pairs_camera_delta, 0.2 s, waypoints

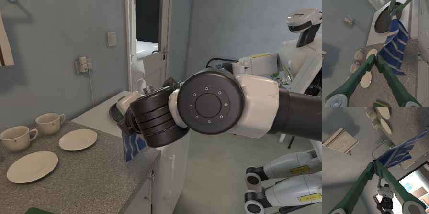R -12 -21 691, -89 24 -38, 24 97 3, 1. L -96 28 513, -38 6 92, 57 80 18, 1. Camera 1412, 4 -89 -45

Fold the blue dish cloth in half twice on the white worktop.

R: position x=+1 y=-4 z=-1 rotation rx=+7.9 ry=-0.3 rz=+0.3 grip=-1 | L: position x=+0 y=+25 z=+5 rotation rx=-0.5 ry=+2.8 rz=+3.4 grip=-1
